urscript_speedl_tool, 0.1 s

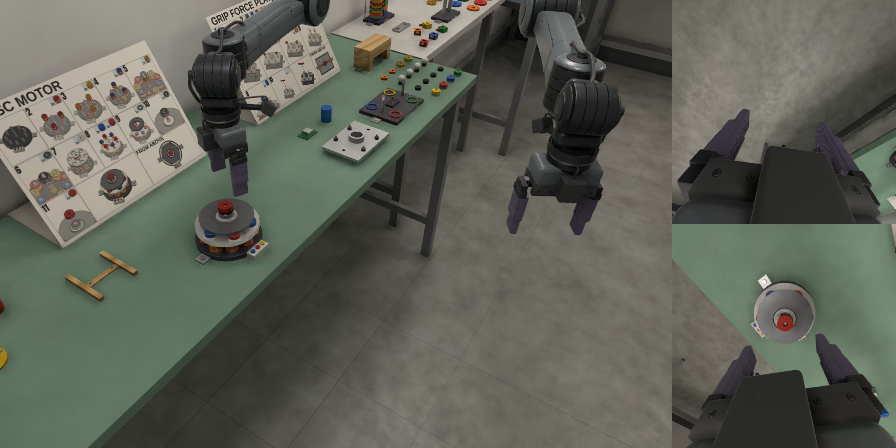R -190 630 867, 0 100 -1, -56 0 83, 87. L 354 570 674, 0 100 0, -100 0 0, 94. Base. Camera 788, 2 65 76, 100 -3 0

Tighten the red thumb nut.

speedl(in_tool([-0.075, 0.009, -0.098, -0.02, -0.02, 0.00]), a=5) # right
rq_move(1) # right
speedl(in_tool([0.000, 0.000, 0.000, 0.00, 0.00, 0.00]), a=5) # left
rq_move(0) # left
set_base([0.000, 0.000, 0.00])
